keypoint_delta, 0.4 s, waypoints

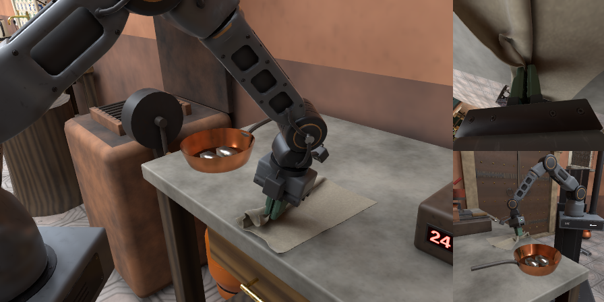R 58 424 663, -23 96 18, 76 29 -58, 3. Camera 452, -3 41 91, 100 8 0

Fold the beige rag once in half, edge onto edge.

R516499465523508496526504484
